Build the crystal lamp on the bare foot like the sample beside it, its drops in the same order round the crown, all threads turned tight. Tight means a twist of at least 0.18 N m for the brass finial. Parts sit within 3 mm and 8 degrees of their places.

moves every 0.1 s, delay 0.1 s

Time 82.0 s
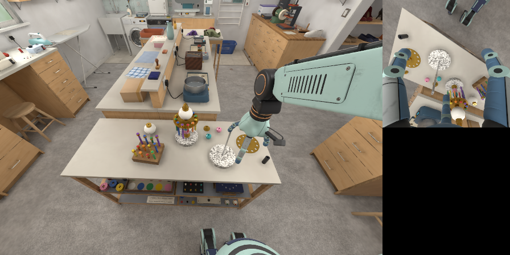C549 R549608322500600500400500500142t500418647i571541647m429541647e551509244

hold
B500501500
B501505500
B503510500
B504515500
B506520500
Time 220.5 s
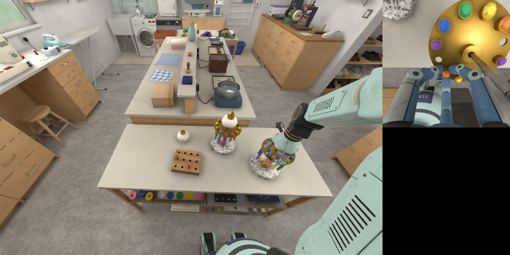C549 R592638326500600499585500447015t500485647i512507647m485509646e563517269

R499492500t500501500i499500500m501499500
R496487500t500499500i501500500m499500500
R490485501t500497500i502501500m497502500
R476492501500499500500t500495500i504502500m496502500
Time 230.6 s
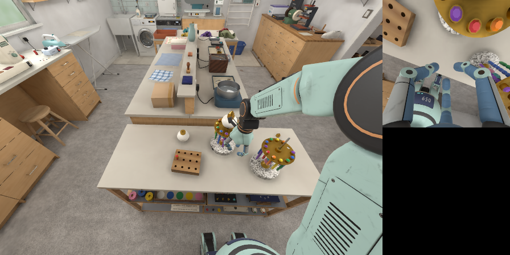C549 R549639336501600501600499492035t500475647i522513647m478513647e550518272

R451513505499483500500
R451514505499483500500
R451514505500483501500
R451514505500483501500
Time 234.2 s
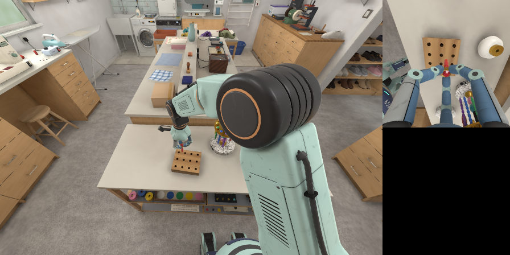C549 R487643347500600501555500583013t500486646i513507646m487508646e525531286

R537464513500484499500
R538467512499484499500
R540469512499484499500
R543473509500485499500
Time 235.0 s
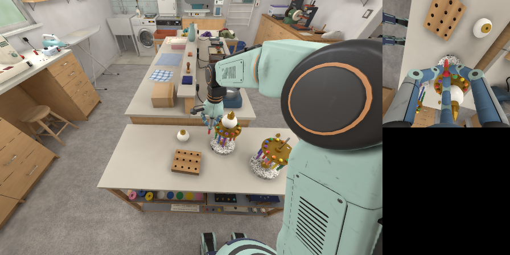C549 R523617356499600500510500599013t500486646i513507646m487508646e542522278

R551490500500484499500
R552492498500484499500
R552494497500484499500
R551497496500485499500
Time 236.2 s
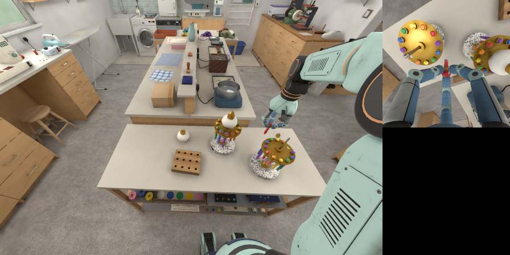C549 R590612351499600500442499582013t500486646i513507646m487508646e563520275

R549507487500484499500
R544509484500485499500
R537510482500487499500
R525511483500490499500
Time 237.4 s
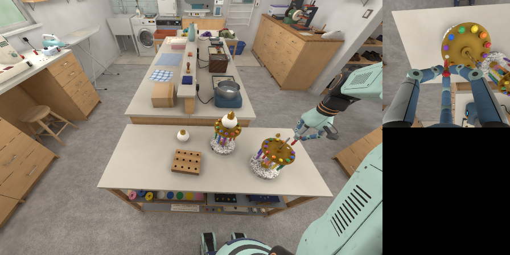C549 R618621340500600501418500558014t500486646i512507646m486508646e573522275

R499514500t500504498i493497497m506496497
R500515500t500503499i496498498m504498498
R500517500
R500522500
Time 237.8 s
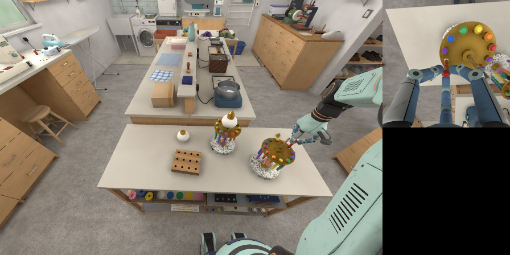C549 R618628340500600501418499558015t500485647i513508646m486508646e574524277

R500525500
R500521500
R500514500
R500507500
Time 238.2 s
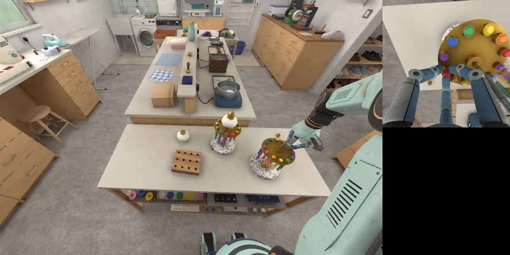C549 R618636340500600501418499558015t500485647i513508646m486508646e576526279

R500502500
hold
hold
R500497500t500503499i497498499m503498499
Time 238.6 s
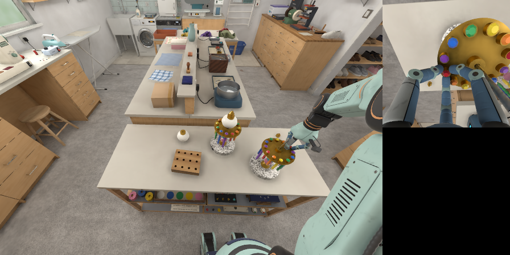C549 R618638340500600501418499558015t500485647i513508646m486508646e576527280

R500493500t500501500i499499500m501499500
R500486499t500499500i501501500m499501500
R500479499t500497500i503502500m497502500
R499472497t500496499
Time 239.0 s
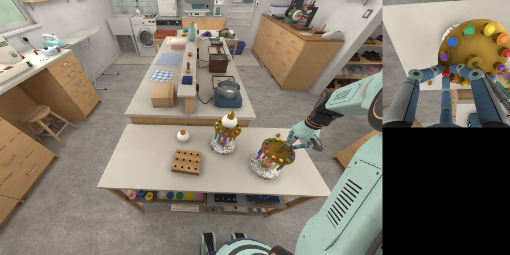C549 R618635340500600501418499558016t500484647i514508647m485508647e576526279

R498469495
R498475496t500498500m500500499
R499485497i501500500m501500500
R500493499
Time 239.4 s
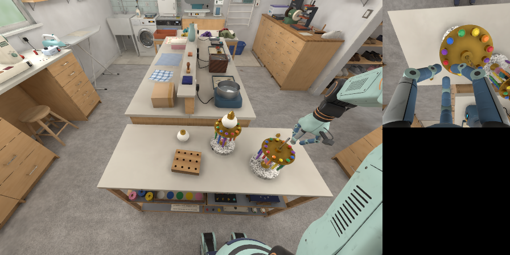C549 R617622338500600502418499558023t500480647i516510647m483510646e572521273

hold
hold
hold
R499491497t500489500i510506500m490506500
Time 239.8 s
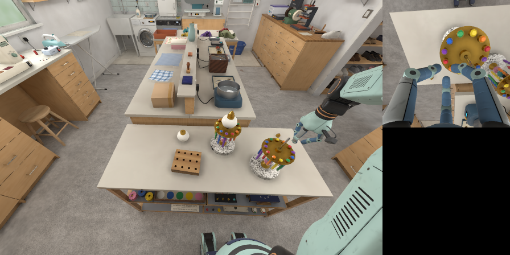C549 R617621338500600501418499558023t500480647i517510647m483510647e572521273

R497480495t500486500i513507500m487507500
R492471493
R486468493
R472474498
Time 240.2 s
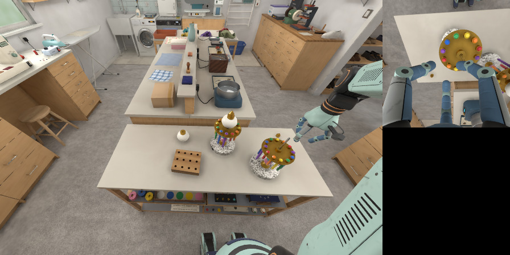C549 R614610335500600502418499558050t500467647i529516647m471516647e568517267

R458485503
R450495508
R448502511
R447508512
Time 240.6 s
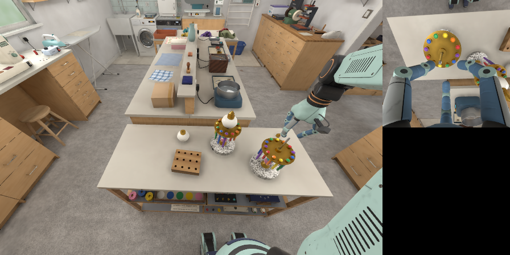C549 R597606337501600501418500558052t500466647i529517647m471517647e562515263

R447511512
R448512513
R448514514
R449515514
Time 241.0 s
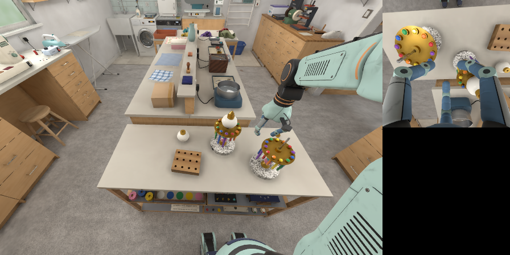C549 R573611342501600501418500558052t500466647i530517647m471517647e556514263

R449516514
R450517515
R450518516
R451518516
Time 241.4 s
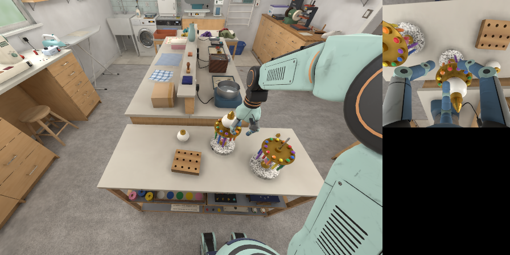C549 R548619349501600501418500558052t500466647i530517647m471517647e550518271

R452518517500500501500
R452519518
R453520519
R453522521
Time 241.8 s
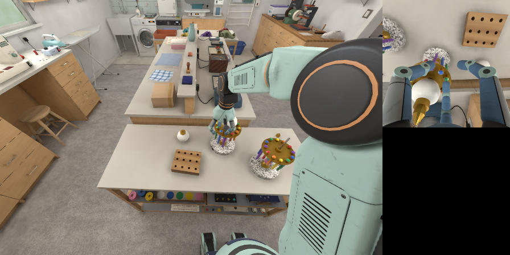C549 R530626356501600500419500558052t500466647i530517647m471517647e545522279

R455523522
R457524523
R459526525
R461528528
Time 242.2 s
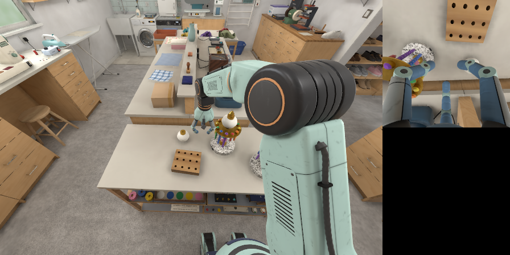C549 R510636366501600500418500558052t500466647i530517647m471517647e536532291

R464529530
R466531530500500501500
R467532530
R470532528
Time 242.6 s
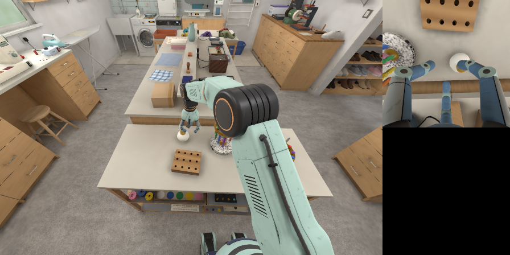C549 R494649378500600499418501558052t500466647i530517647m471517647e526549303

R475531525
R483526517
R491519510
R497509504
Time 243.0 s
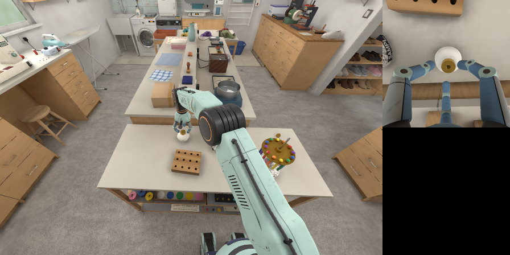C549 R485661387500600499418501558052t500466647i530517647m471517647e519569312

R500503501
hold
hold
hold
hold
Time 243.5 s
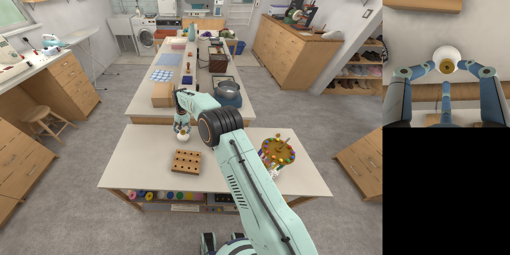C549 R484663387500600500418500558052t500466647i530517647m471517647e518572313

R500506500t500506500i495497500m505497500
R500511500
R500513500t500506500i495497500m505497500
R500511500t500506500i495497500m505497500
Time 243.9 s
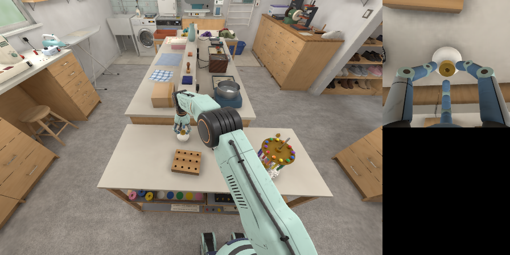C549 R484666387500600500418500558042t500471647i526514647m474515647e518573313

R500508499t500506500i495497500m505497500
Rt500506500i495497500m505497500
R500501500t500501500i499500500m505497500
Rt500505498i494497497m506497497
Rt500511495i486492493m513493493
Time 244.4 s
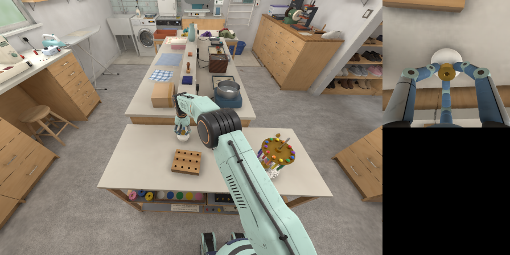C549 R484668387500600500418500558033t500476647i522513648m479512648e518575313

R500499500t500516493i480489490m518490490
R500490500t500512495i484491493m514492493
R502480498
R509469491
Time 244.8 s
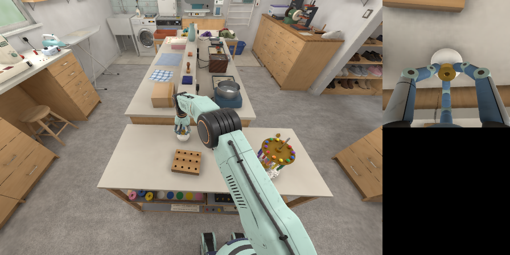C549 R484667387500600500418500558030t500478647i521512647m480511646e518574313

R517461484t500513495i484490492m515491493
R523457478t500514493i482489490m517490491
R526458475t500516493i480487489m519489490
R527460475i479487489m520489490
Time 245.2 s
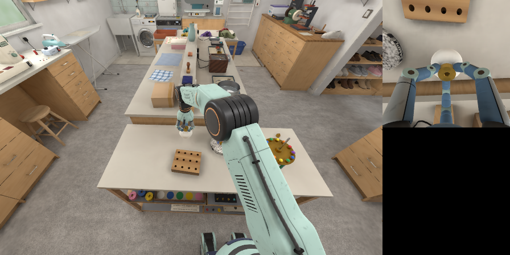C549 R491652381500600501418499558030t500478646i521512647m480511646e523556307

R527460475t500516493
R529461474
R531462474
R533463475
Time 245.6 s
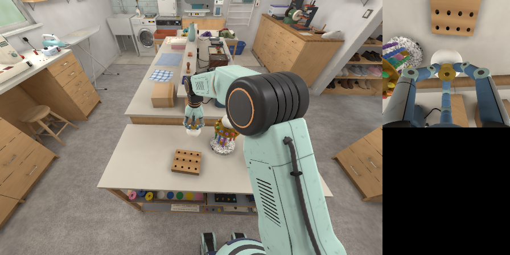C549 R503635370499600501418499558030t500478646i521512646m480511646e531537295

R535465476
R537467478
R539468479
R541470480
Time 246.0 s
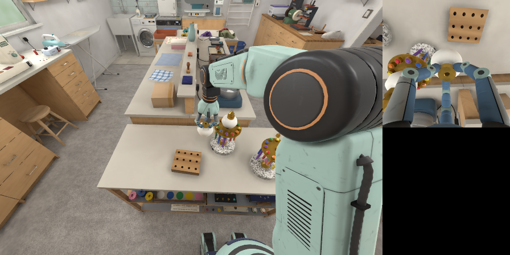C549 R518619360499600501418499558030t500478646i521512646m480511646e540524282

R544472481
R546475483
R547477485
R549480486
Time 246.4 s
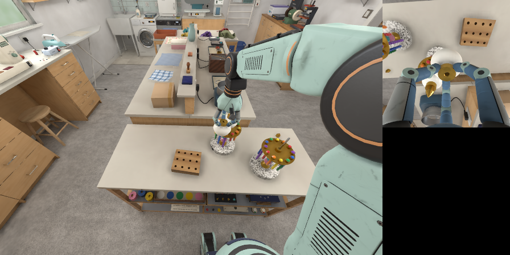C549 R539606351499600501418499558030t500478646i521512646m480511646e549516267

R550482489
R551485492
R553487494
R554490496
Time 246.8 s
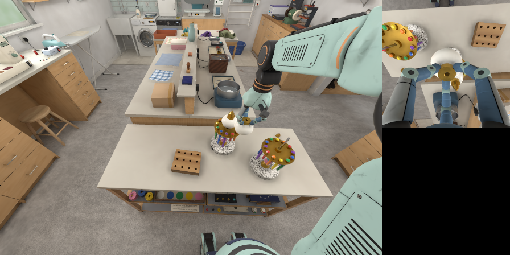C549 R561599346499600500418499558030t500478646i521512646m480511646e554514262

R555492498
R555494500
R554495502i480486489
R552497503
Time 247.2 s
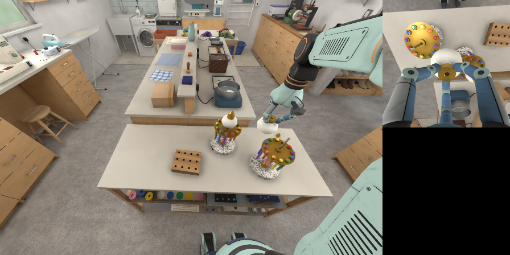C549 R582596345499600500418499558030t500478646i521512646m480511646e558515264

R547498503
R536499503
R523500502
R510500501
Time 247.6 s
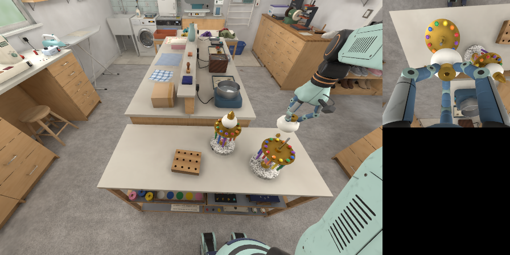C549 R603595347499600500418499558030t500478646i521512646m480511646e565518270

R502499500
R500499500500500499500
hold
R500500499
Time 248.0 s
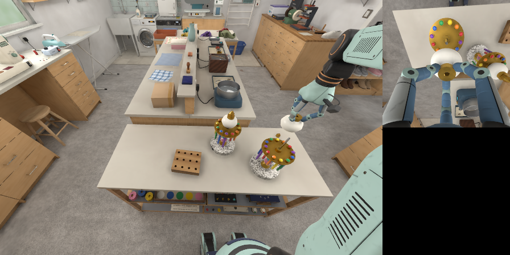C549 R605595347500600500418500558030t500478646i521512646m480511646e566518271

R499501491
R498502482500500501500
R497504475
R497507475500500501500
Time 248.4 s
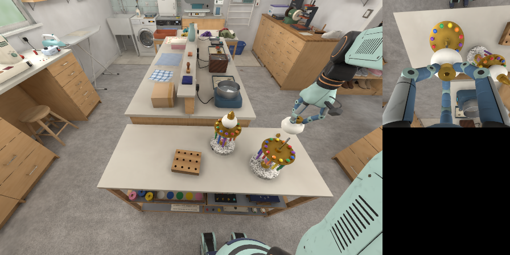C549 R604595343499600500418499558030t500478646i521512646m480511646e565517268

R498509485
R500510495
R501512500
R500516500
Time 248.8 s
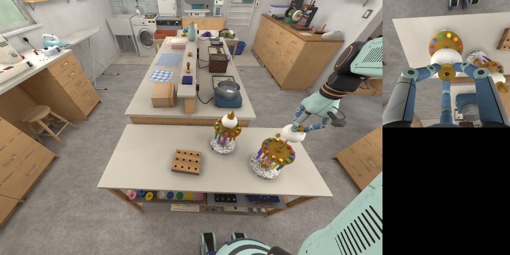C549 R604599336498600500418498558030t500478646i521512646m480511646e563515263

R500526500
R500535500
R500535500
R500528500
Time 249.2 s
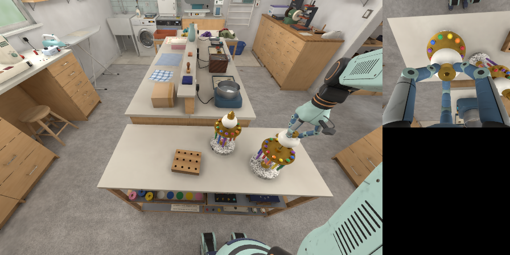C549 R604610336498600500418499558030t500478646i521512646m481511646e564516266

R499520500
R499512500
R500506500
hold
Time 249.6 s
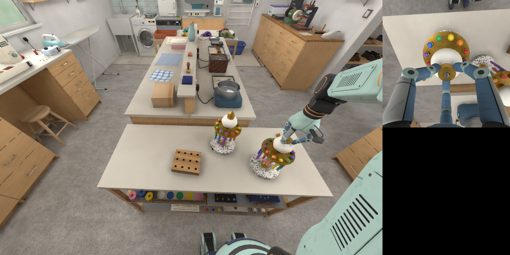C549 R604620336499600500418499558030t500478646i521512646m481511646e566518269

hold
R500497500t500512495i484490493m515492493
R500493500t500504498i494496498m505497498
R500484500t500499500i501500500m499500500
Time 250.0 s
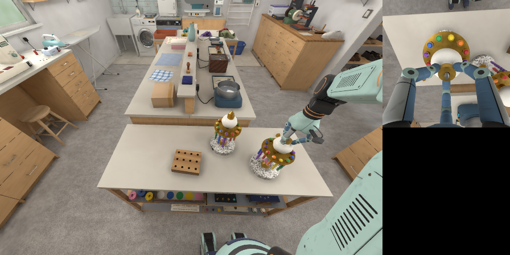C549 R604619336499600500418499558030t500478646i522512647m481512646e566518269

R500476500t500497500i502501500m497501500
R500469500t500496500i504502500m496502500
R500467500500500499500t500485499i512508499m487507499
R500473500t500487500i510506499m489506500
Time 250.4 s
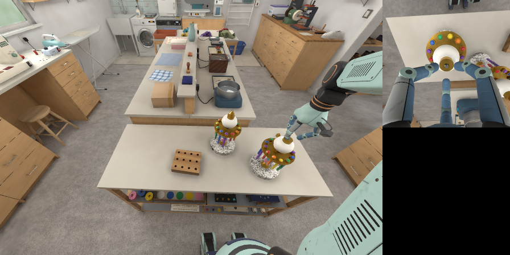C549 R604608336499600500418499558038t500473647i525513647m477513647e564516266

R500483500i507504500
R500492500i502501500
hold
hold
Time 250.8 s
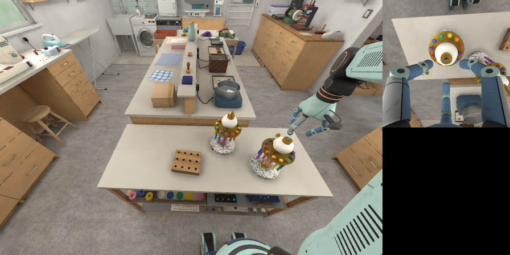C549 R603602336499600500418499558060t500462647i533519647m467519646e563515263

hold
B500499500
B500495500
B500488500
B499482500
B499476500
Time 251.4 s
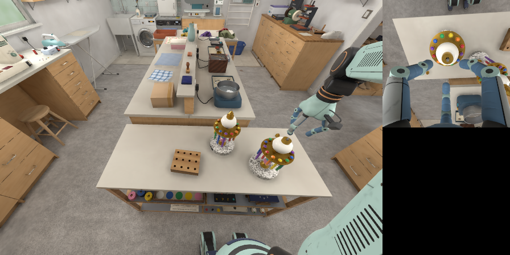C549 R604601336500600500418500558060t500462647i533519647m467519646e564515263

B499472499
B499469499
B498466499
B498465500
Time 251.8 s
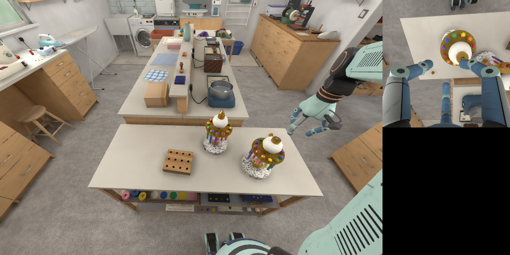C549 R604602336499600500418499558060t500462647i533519647m467519646e563515263

B499465500
B499467500
B499469499
B499473499
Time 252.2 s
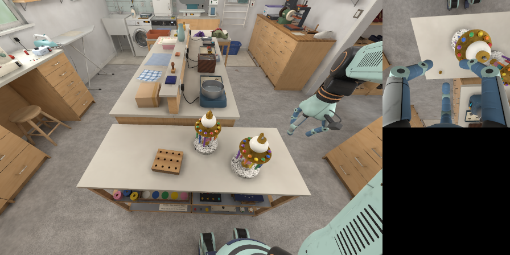C549 R603602336499600500418499558060t500462647i533519647m467519646e564515263

B499477500
B499483500
B499489500
B500495500
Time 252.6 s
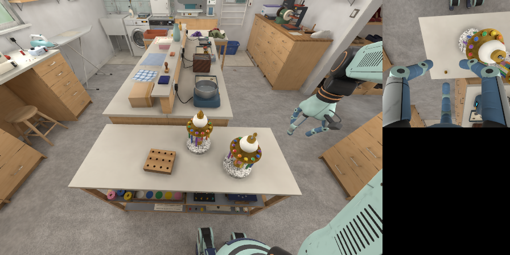C549 R603602336499600500418499558060t500462647i533519647m467519646e562515264

hold
hold
hold
hold
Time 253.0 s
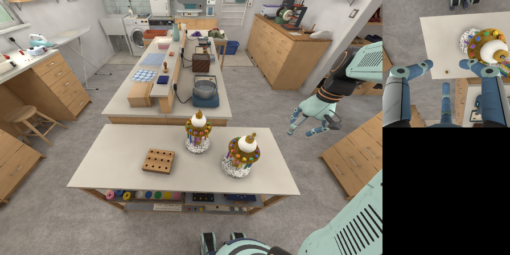C549 R604602336499600500418499558060t500462647i533519647m467519646e563515263

R501506505500499500500t500503500i497499500m503499500
R501514512500497500500t500505500i495498500m504498500
R501524521500495500500m504498500
R502531527500494500500t500505500i496498500m504498500
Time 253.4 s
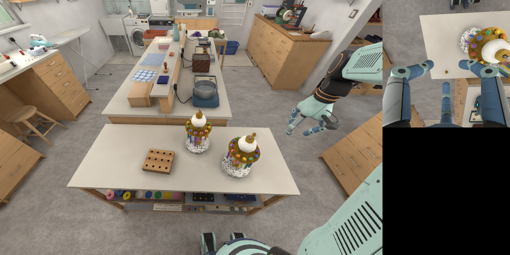C549 R604604339499600500417499556055t500464647i531518647m469518646e564516266

R503537531500494500500t500502499i497498499
R503539533500493500500t500507498i491494497m509495497
R503539533501492500500t500503499i497498499m503498499
R502539532501493500500t500508498i491495497m509494497
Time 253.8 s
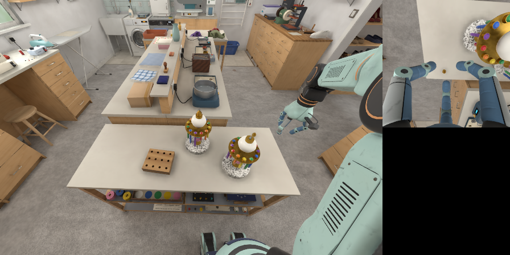C549 R605622353499600499412500547040t500471645i524513645m476514645e571527283

R502539532501493499500t500498502i503502502m497502502
R503539533501493499500
R503539533501492500500t500495502
R502539532500492500500
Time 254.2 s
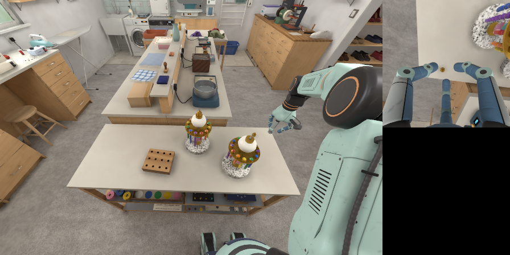C549 R606638367500600500407500537041t500471647i525514646m475515646e575541297

R502539532501493500500
R503539532501493500500
R503540532501493500500
R503540531501493499500
